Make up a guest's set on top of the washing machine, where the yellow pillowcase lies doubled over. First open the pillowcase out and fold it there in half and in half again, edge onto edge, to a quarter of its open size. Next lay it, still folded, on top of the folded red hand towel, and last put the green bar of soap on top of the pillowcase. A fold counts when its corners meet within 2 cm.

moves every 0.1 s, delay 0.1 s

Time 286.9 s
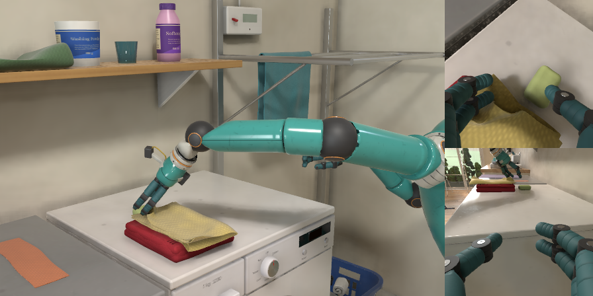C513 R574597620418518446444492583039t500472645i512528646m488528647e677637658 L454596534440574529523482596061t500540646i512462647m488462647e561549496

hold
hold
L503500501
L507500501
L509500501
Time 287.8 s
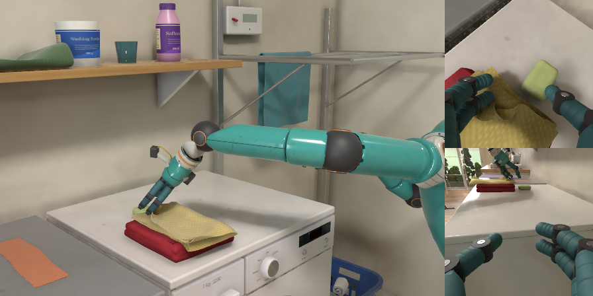C513 R574597620418518446444492583039t500472645i512528646m488528647e677637658 L458596534439574529523482596061t500540646i512462647m488462647e563556489

L500501500
hold
Lm500499500
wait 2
L498501500
L496501499
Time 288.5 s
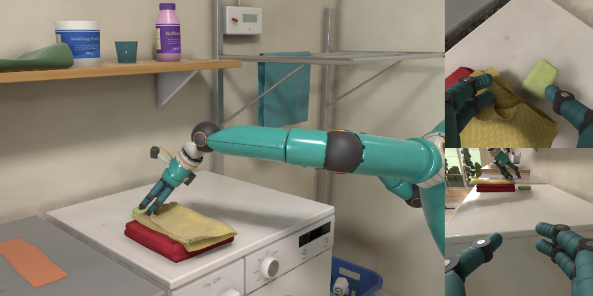C513 R574597620418518446444492583039t500472645i512528646m488528647e677637658 L458597534439574529523482596061t500540646i512462647m488463646e563555490

L495500499
L495500500m500498501
L496500500
hold
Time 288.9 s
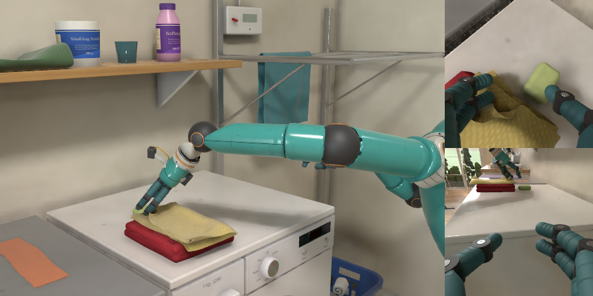C513 R574597620418518446444492583039t500472645i512528646m488528647e677637658 L456597534440574528523482596061t500540646i512462647m488462647e562552492

hold
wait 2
L499496501
L499492502
L501491503
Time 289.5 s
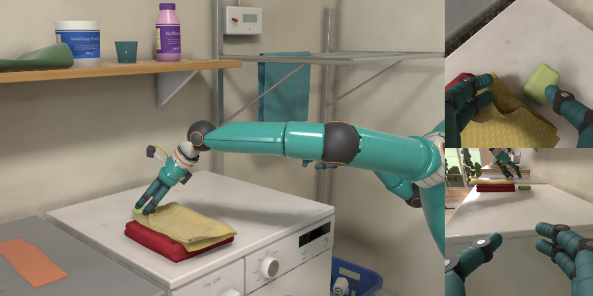C513 R574597620418518446444492583039t500472645i512528646m488528647e677637658 L456595534440574528523482596061t500540646i512462647m488461647e562552493

L504492503m500500499
L508498502
L510504501m500501500
L510507500
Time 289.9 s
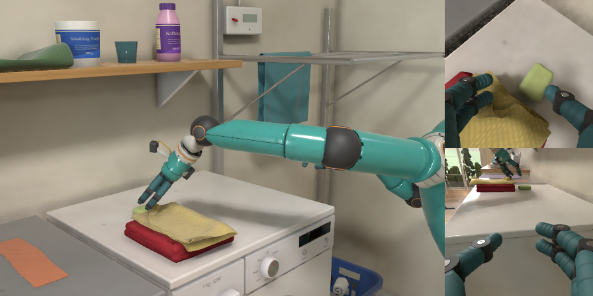C513 R574597620418518446444492583039t500472645i512528646m488528647e677637658 L459594535439574529523482596061t500540646i512462647m488462646e563556489

L509506500
L507505500
L504504500500499500500
L502504499
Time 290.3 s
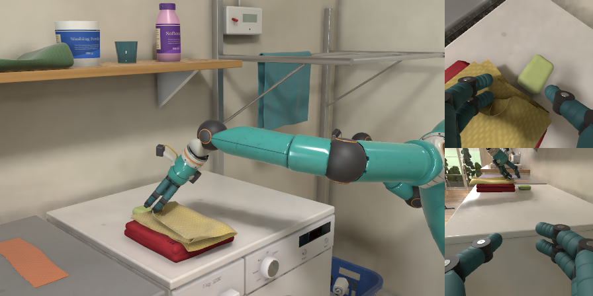C513 R574597620418518446444492583039t500472645i512528646m488528647e677637658 L462596535439574528523482596061t500540646i512462647m488462647e564560486

L501503500
hold
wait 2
L498502499m500499500
L496501499
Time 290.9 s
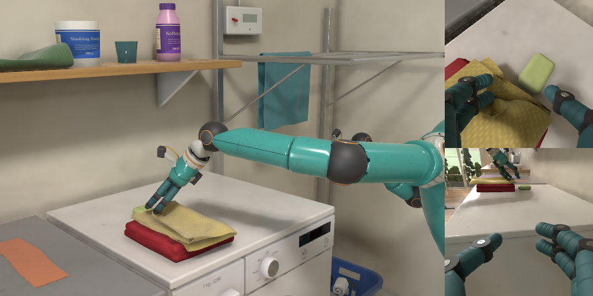C513 R574597620418518446444492583039t500472645i512528646m488528647e677637658 L462596535439574528523483596061t500540646i512462647m488462647e564560486

L495501499
L495501499
L495501499m500498500
L495501499
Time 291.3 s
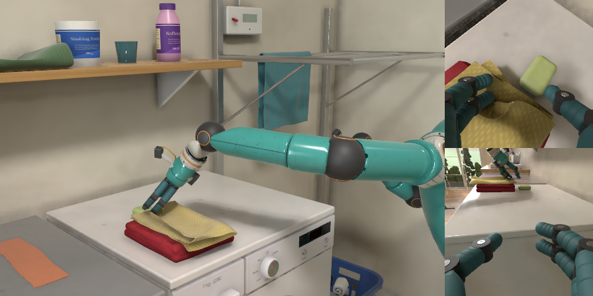C513 R574597620418518446444492583039t500472645i512528646m488528647e677637658 L460597535439574528522482596060t500540646i512462647m488463647e563558488

hold
L499500500
hold
Lm500497500
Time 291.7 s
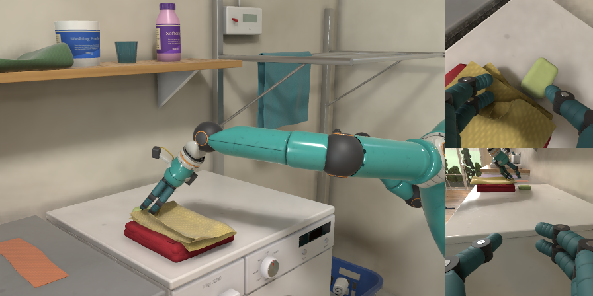C513 R574597620418518446444492583039t500472645i512528646m488528647e677637658 L459597535439574528522482596061t500540646i512462647m488462646e563557488

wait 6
L499500500
Lm500498501
L497499500
L496500500
L495500500
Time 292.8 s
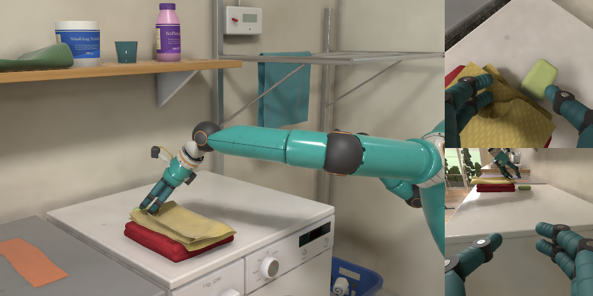C513 R574597620418518446444492583039t500472645i512528646m488528647e677637658 L458596535439574528522482596062t500540646i512462647m488461647e563556490

L495500500
L495500500500501500500
L496500500m500501500
L497500500
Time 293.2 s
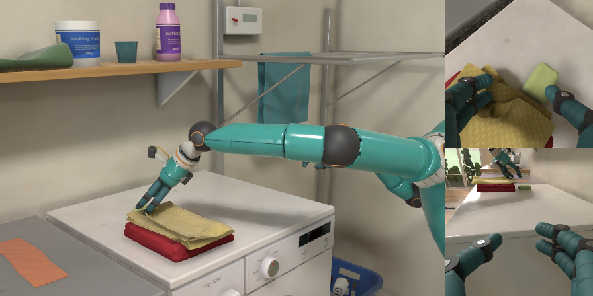C513 R574597620418518446444492583039t500472645i512528646m488528647e677637658 L456596534439574528523482596062t500540646i512462647m488460647e562552493

hold
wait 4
Lm500501499
L501500501
L502500502
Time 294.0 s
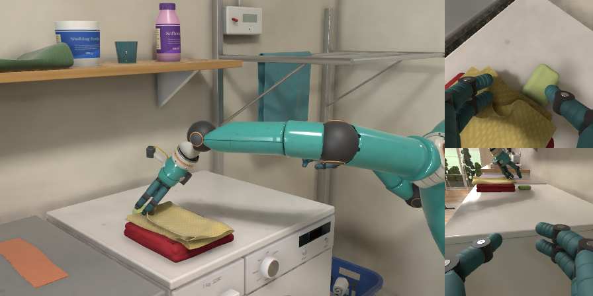C513 R574597620418518446444492583039t500472645i512528646m488528647e677637658 L456596534439574528523482596061t500540646i512462647m488462646e562552493

L503501503
L503501504
L503500503
L504500503m500500501
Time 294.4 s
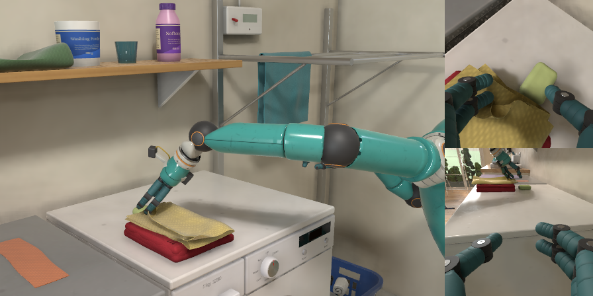C513 R574597620418518446444492583039t500472645i512528646m488528647e677637658 L457596536439574528523482596061t500540646i512462647m488462646e562553492

L504500503
L503500503
Lm500501500
hold
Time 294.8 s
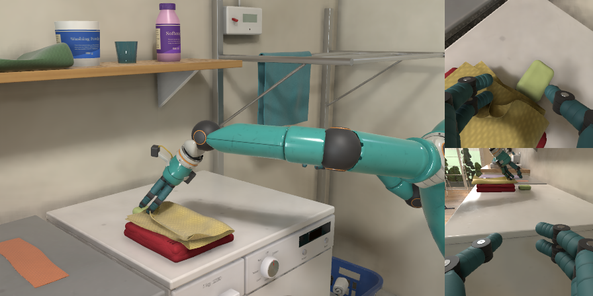C513 R574597620418518446444492583039t500472645i512528646m488528647e677637658 L458596537439574529523482596061t500540646i512462647m488461647e562555490

hold
Lm500502500
hold
L501498500
L501495500
L501493500
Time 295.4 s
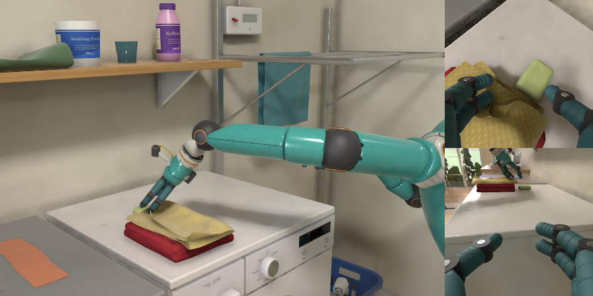C513 R574597620418518446444492583039t500472645i512528646m488528647e677637658 L459596537440574528523482596061t500540646i512462647m488462647e563555490

L500492501m500500499
L500492500m500499500
L500492500m500499500
L499492500
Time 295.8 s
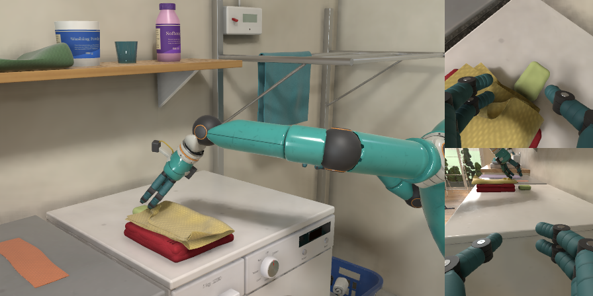C513 R574597620418518446444492583039t500472645i512528646m488528647e677637658 L459592537439574528523482596061t500540646i512462647m488462647e563555490

L497493500
L498496499
hold
hold
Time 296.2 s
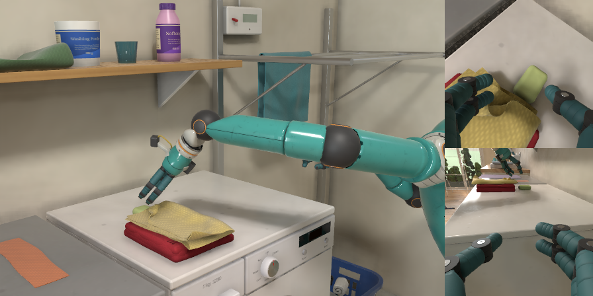C513 R574597620418518446444492583039t500472645i512528646m488528647e677637658 L458590537439574528523482596061t500540646i512462647m488462647e562553491

hold
hold
hold
L500500500
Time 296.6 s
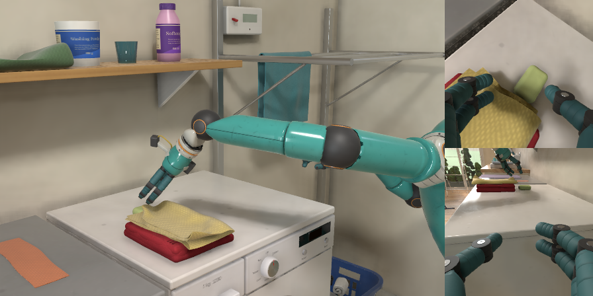C513 R574597620418518446444492583039t500472645i512528646m488528647e677637658 L458590537439574528523482596061t500540646i512462647m488462647e562553491

hold
L496498497
L491494491
L486494485
L483498480501500500500
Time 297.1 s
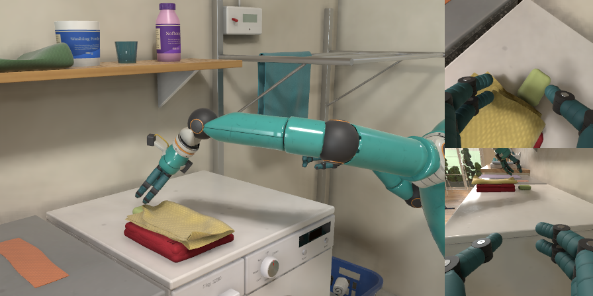C513 R574597620418518446444492583039t500472645i512528646m488528647e677637658 L455589533440574528523482596061t500540646i512462647m488462647e562549495

L483502481
L487507486500500501500
L493513492
L497516495
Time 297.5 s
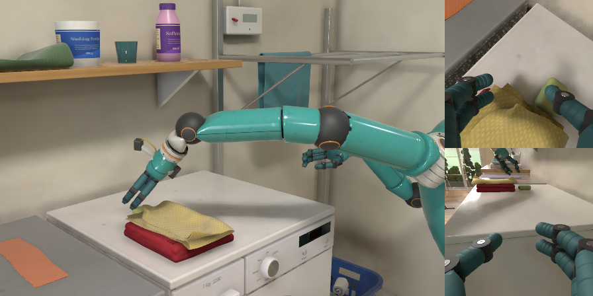C513 R574597620418518446444492583039t500472645i512528646m488528647e677637658 L449592526439574528523482596061t500540646i512462647m488462647e559546503

L499515498
L500512500
L501507501
hold
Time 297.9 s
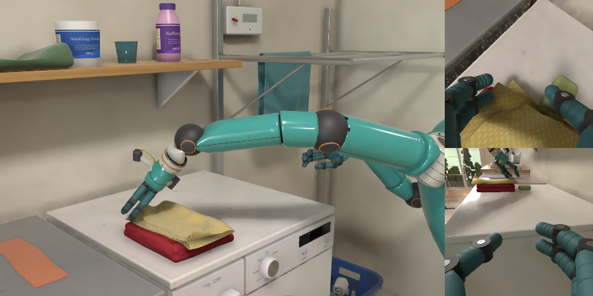C513 R574597620418518446444492583039t500472645i512528646m488528647e677637658 L449597526439574528523482596061t500540646i512462647m488462647e559547503

hold
L501501501
L502501503
L503501504
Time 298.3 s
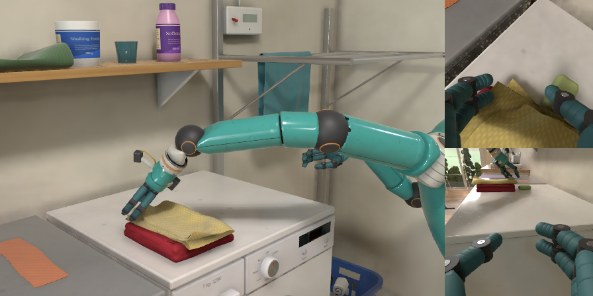C513 R574597620418518446444492583039t500472645i512528646m488528647e677637658 L449598526439574528523482596061t500540646i512462647m488462647e559547502

L503500504
L503500504
L503501504
L502501502m500501500
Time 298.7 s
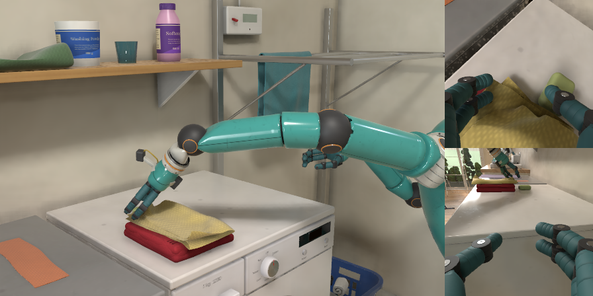C513 R574597620418518446444492583039t500472645i512528646m488528647e677637658 L451597528439574528523482596061t500540646i512462647m488461647e560547500

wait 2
Lm500502500
L500500500
L500497500
L500494500
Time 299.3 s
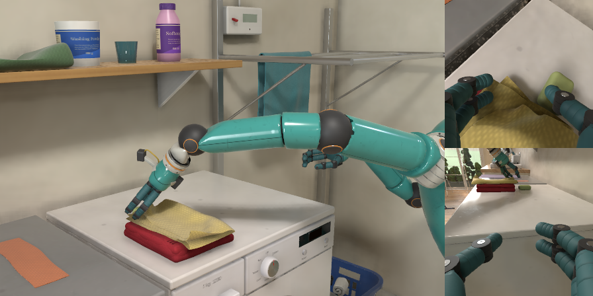C513 R574597620418518446444492583039t500472645i512528646m488528647e677637658 L451597528439574528523482596061t500540646i512462647m488462647e560547500

L499494498
L497495496m500499500
L496498495m500499500
L496500495
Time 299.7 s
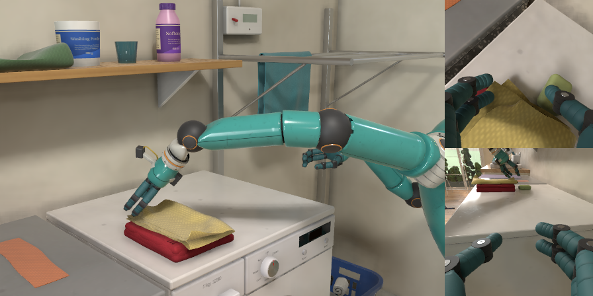C513 R574597620418518446444492583039t500472645i512528646m488528647e677637658 L450595527439574528523482596061t500540646i512462647m488462647e560547501

hold
L499500500
hold
hold
